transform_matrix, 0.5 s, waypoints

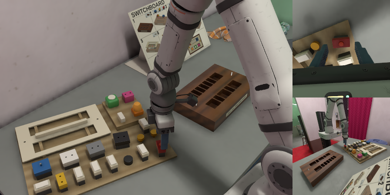R 454 -24 77, 0 -1 -100, -85 53 0, 60. Base. Camera -36 465 788, 59 -51 -62, -66 -75 -1
matrix: -0.527 -0.850 -0.002 0.454 -0.850 0.527 -0.005 -0.024 0.005 -0.001 -1.000 0.077; gripper: 0.060
base: 0.000 0.000 0.000

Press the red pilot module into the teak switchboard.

matrix: -0.525 -0.851 0.001 0.457 -0.851 0.525 0.000 -0.020 -0.001 -0.001 -1.000 0.068
